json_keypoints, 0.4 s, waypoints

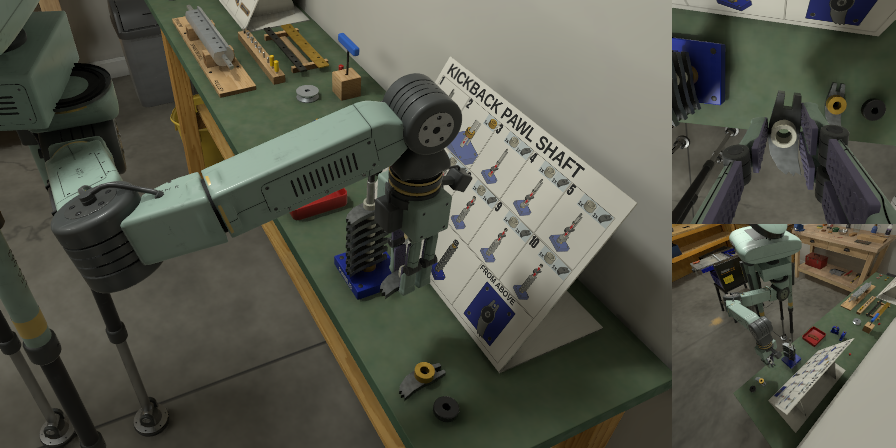R 692 -260 144, 1 0 -100, 45 -90 0, 27. Base. Camera 545 -843 761, 7 74 -67, 100 -9 0
{"arm": {"points": [691.5, -259.6, 263.9, 681.9, -238.8, 143.8, 702.7, -280.7, 144.0]}, "base": [0.0, 0.0, 0.000]}

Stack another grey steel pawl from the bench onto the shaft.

{"arm": {"points": [679.0, -208.6, 349.4, 669.6, -188.7, 229.3, 690.0, -228.7, 229.5]}, "base": [0.0, -0.2, 0.000]}
